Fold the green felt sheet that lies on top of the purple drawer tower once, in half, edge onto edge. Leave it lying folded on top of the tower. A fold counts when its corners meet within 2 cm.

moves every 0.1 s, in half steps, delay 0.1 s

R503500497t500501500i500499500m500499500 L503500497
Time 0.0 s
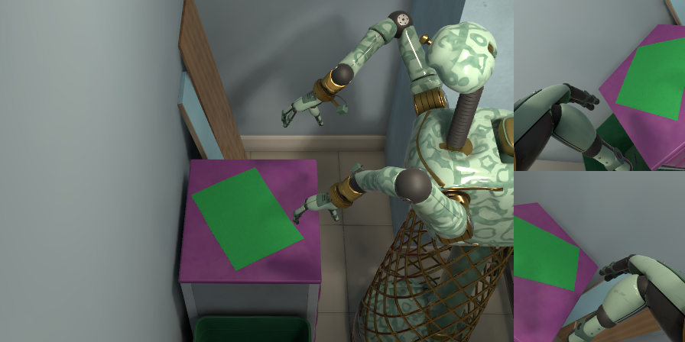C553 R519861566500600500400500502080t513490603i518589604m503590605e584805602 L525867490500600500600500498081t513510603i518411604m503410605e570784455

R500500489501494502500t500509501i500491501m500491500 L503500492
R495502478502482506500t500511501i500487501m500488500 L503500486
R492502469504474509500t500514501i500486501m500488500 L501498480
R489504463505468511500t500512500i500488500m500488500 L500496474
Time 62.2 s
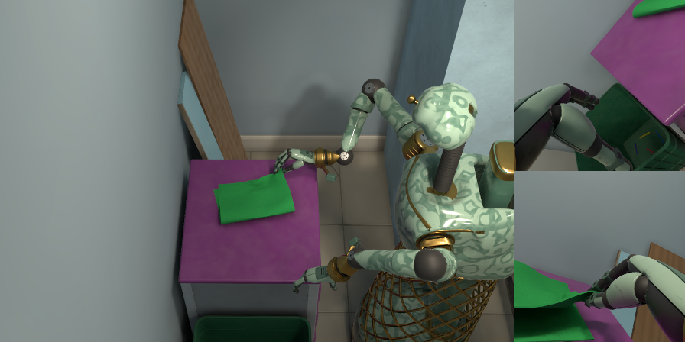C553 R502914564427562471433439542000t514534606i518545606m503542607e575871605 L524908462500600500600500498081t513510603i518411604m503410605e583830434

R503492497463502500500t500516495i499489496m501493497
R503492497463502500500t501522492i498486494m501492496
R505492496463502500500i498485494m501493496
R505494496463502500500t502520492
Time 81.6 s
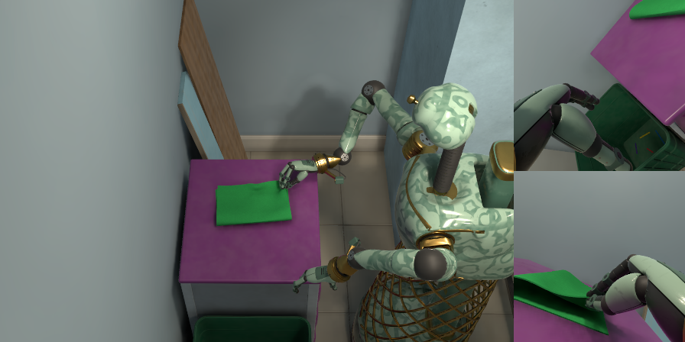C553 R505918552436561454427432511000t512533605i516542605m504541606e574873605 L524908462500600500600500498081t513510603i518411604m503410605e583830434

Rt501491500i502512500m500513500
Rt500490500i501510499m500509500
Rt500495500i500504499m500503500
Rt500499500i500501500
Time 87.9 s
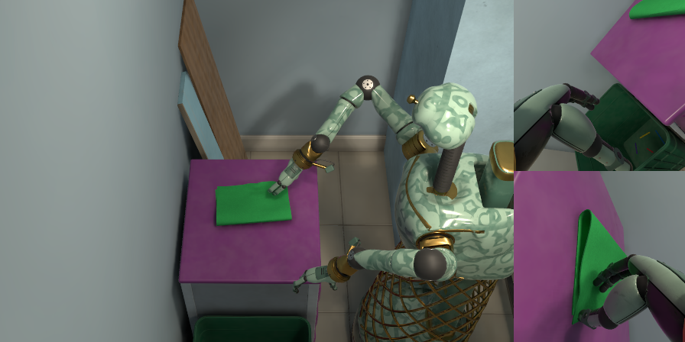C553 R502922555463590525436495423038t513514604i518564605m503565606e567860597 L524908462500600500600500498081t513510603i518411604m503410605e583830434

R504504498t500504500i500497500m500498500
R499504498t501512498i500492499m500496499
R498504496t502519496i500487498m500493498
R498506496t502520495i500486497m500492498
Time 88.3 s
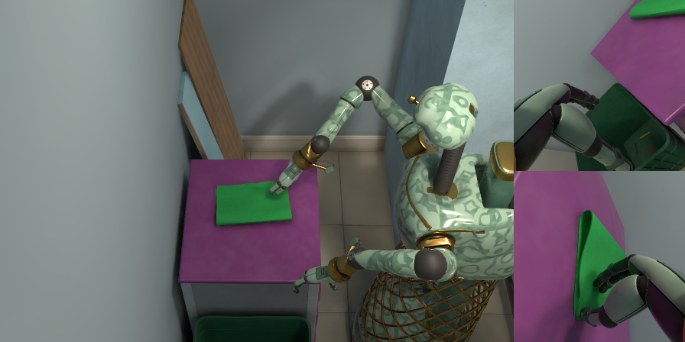C553 R502922554463589525436495424023t513524603i517558605m503561605e567860597 L524908462500600500600500498081t513510603i518411604m503410605e582830435

R498504496498500501500t501515496i500489498m500493499
R499504498t501509497i500492498m500494499
R499504498498500501500t500505499i500495499m500495499
R500502496t500504499i500496499m500495499
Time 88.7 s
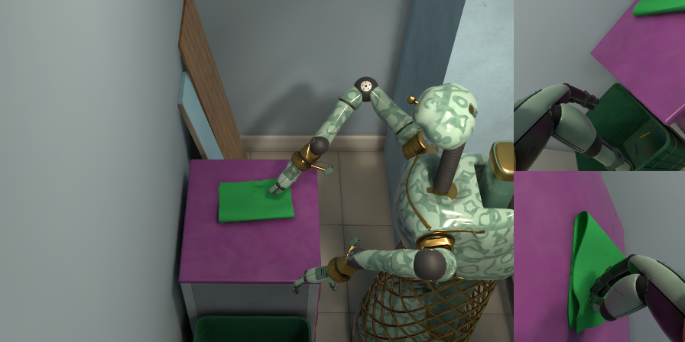C553 R501923553463590524436494424000t514538599i517547602m503553603e566860596 L524908462500600500600500498081t513510603i518411604m503410605e582830435

R502500499t498486505i501508503m500502502
Rt499493503i500504502m500502502
Rt500502500i500499500m500499500
Rt502513495i500493498m500495498
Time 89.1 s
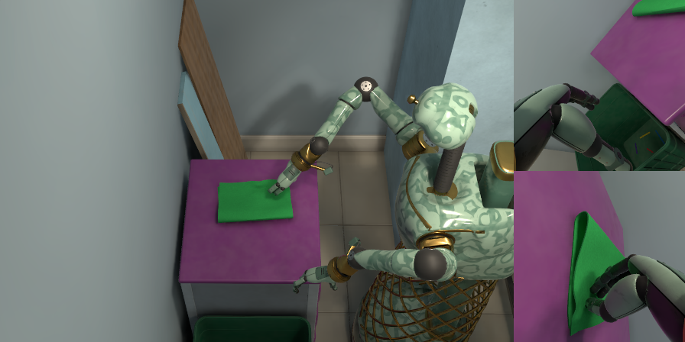C553 R501922553462590524436493424007t513532602i517549603m503553604e566860596 L525908462500600500600500498081t513510603i518411604m503410605e582830435

Ri500493498
Rt499489504i500507503m500503502
Rt499488504i500508503m500504502
R503494501t499492503i500506502
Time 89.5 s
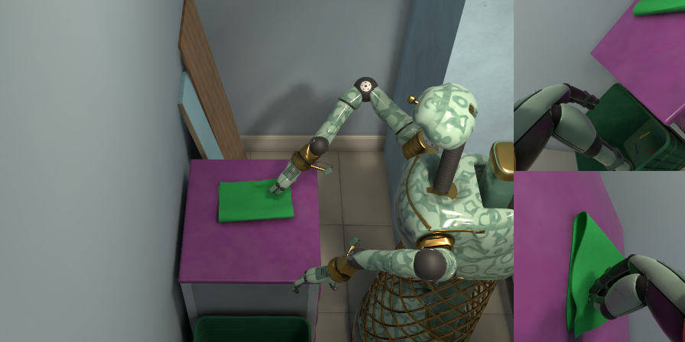C553 R501922553462590524436493424006t513531603i517548604m503552605e566860596 L525908462500600500600500498081t513510603i518411604m503410605e582830435

R503484501t500503499i501500500m500498500
R503474501t500504499i500499500m500499500e505472491
R505468502t500495500i500505500m500505500e508462488
R508470503t500485502i500513501m500512501e511464489
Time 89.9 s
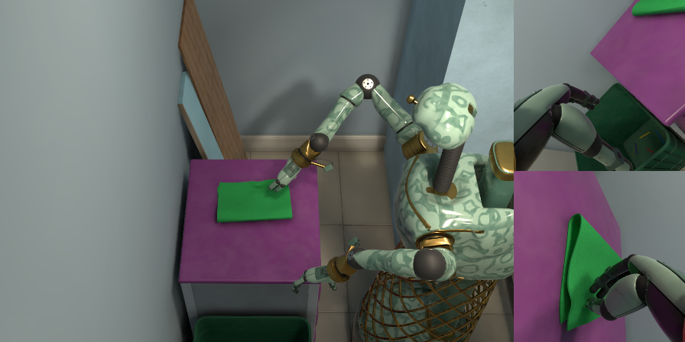C553 R501917554463590524436494424008t513531603i518551605m503552605e568855595 L524908462500600500600500498081t513510603i518411604m503410605e583830435

R509476507498500501500t500483502i500513501m500512501e510472492
R509486511m500508500e509480496
R510494513t500494500i500504500e508486499
R508498510e506492498
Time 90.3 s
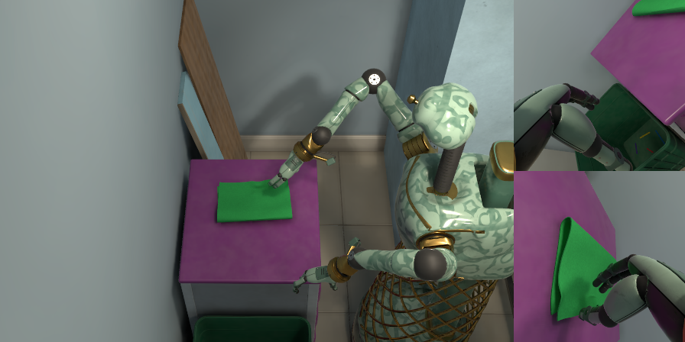C553 R503914556462590523436492424036t513515605i518564606m503564605e571850595 L524908462500600500600500498081t513510603i518411604m503410605e582829434

R506500504e501496497
hold
hold
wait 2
Re495488487
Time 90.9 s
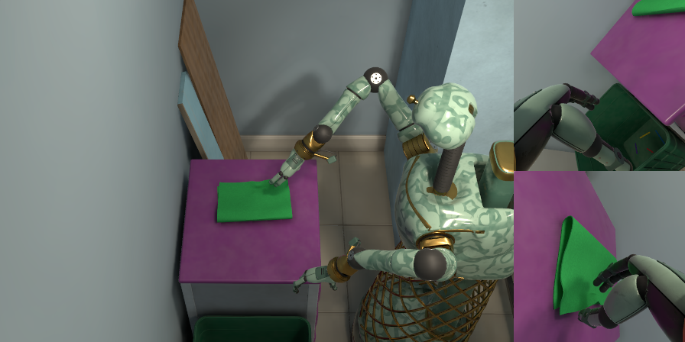C553 R503914557462590523436493424037t513515605i518564605m503565605e572849595 L524908462500600500600500498081t513510603i518411604m503410605e583830435

R503498501t500498500i500502500m500501500e494478479
R507484508t500490500i500510500m500510500e505464474
R512468519t500482500i500518500m500518500e516442461
R518452534t500477499i500522499m500523500e528420432
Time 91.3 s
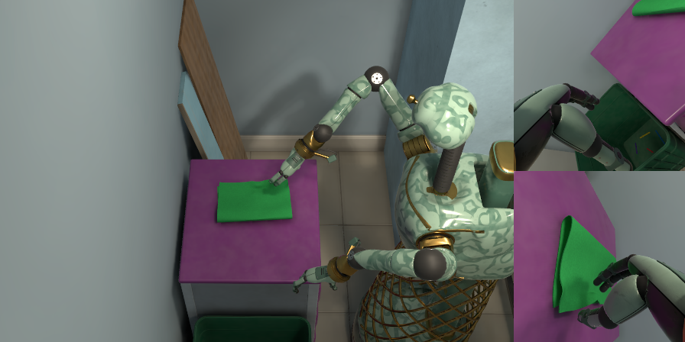C553 R504911558462590523436493424048t513510605i518570606m503570605e574841589 L524908462500600500600500498081t513510603i518411604m503410605e583829434

R523442547
R528440558
R533448564e527462446
R531464559e520480470
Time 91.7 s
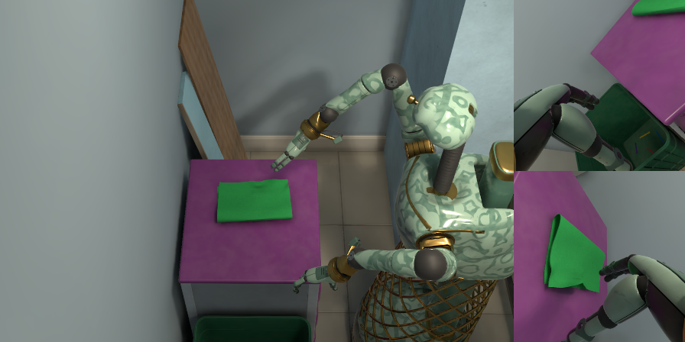C553 R509899569462590523436492424080t513490603i518589604m503589605e583827574 L525908462500600500600500498081t513510603i518411604m503410605e583830435

R524476548502500499500
R514488529
R506496510
hold
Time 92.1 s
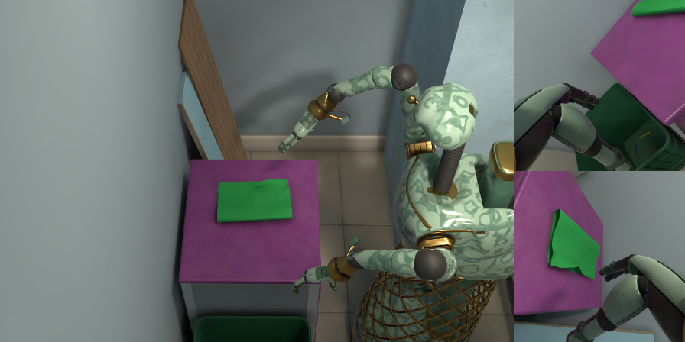C553 R513894578462590523436492423080t513489603i518589604m503590605e586825573 L524908462500600500600500498081t513510603i518411604m503410605e583830435

hold
hold
hold
hold
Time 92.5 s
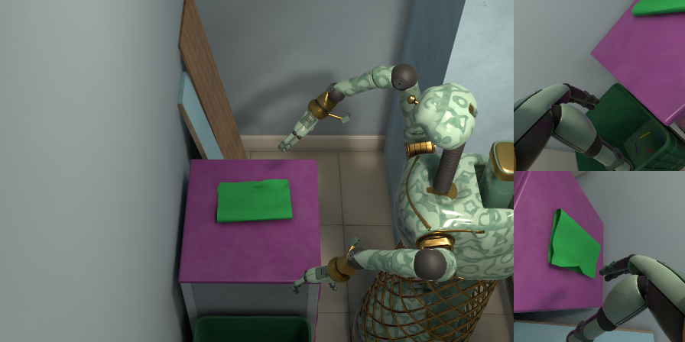C553 R513894578462590523436493424080t513489603i518589604m503590605e586825573 L524908462500600500600500498081t513510603i518411604m503410605e583830435

hold
hold
hold
hold
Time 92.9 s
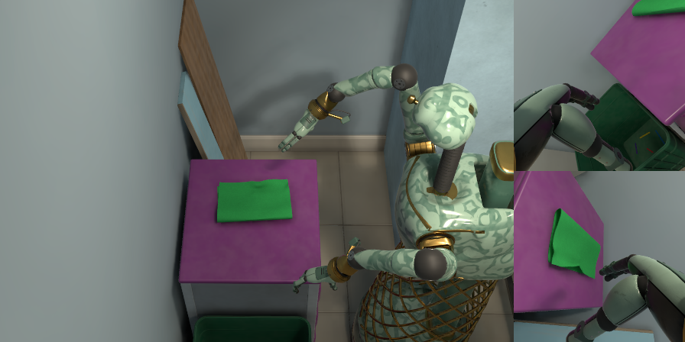C553 R513894578462590523436493424080t513489603i518589604m503590605e585825573 L524908462500600500600500498081t513510603i518411604m503410605e583830435

R502500499
hold
